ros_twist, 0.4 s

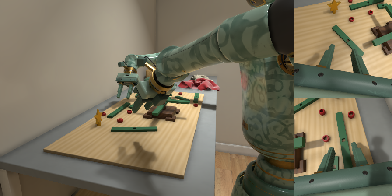R 688 -167 73, 13 67 -73, 98 -19 -1, 40. L 550 171 128, 48 -49 -73, -72 -70 -1, 40. Base. Camera 456 823 341, 11 -96 -26, -99 -12 0

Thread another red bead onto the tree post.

right_twist: {linear: {x: 0.015, y: 0.075, z: -0.058}, angular: {x: 0.00, y: 0.00, z: 0.00}}
right_gripper: {position: 0.040}
left_twist: {linear: {x: 0.000, y: 0.000, z: 0.000}, angular: {x: 0.00, y: 0.00, z: 0.00}}
left_gripper: {position: 0.040}
cmd_vel: {linear: {x: 0.000, y: 0.000}, angular: {z: 0.000}}
